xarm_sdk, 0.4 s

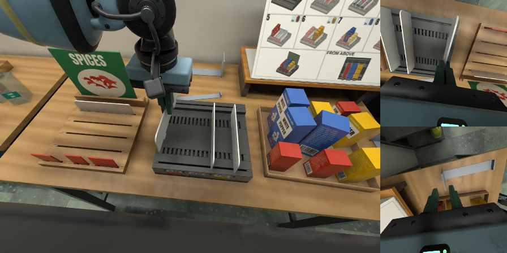R 511 -577 953, 0 0 -100, -100 2 0, 26. L 447 81 990, 0 0 -100, 9 100 0, 2. Base. Camera 195 6 1276, 58 5 -81, 8 -100 0
right.set_servo_cartesian([510.8, -577.1, 952.6, 179.9, -0.2, -91.0])
right.set_gripper_position(204)
left.set_servo_cartesian([446.7, 80.9, 990.1, -179.8, -0.1, 175.0])
left.set_gripper_position(15)
base.move(0.0, 0.0, 0.0)

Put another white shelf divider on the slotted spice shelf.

right.set_servo_cartesian([510.6, -577.4, 952.4, 179.9, -0.1, -90.9])
left.set_servo_cartesian([443.9, 36.9, 954.2, -179.9, 0.4, 179.2])
left.set_gripper_position(0)
base.move(0.0, -0.2, 0.0)
